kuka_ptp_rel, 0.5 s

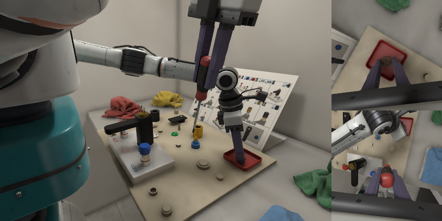R joints 115 42 -91 109 -63 88 -111, 395 -112 303, 0 21 -98, 0 -98 -21, 29. L joints 75 -10 -88 44 76 -68 4, 573 -115 32, 16 -20 -97, -78 -63 0, 30. Torso joints 354. Base. Camera 117 -397 382, 49 79 -36, 85 -53 -2

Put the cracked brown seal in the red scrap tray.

R: GRIP(0.3)
L: PTP_REL {A1 -0.01, A2 0.30, A3 -0.02, A4 0.47, A5 -0.06, A6 -0.03, A7 0.18}
L: GRIP(45.0)
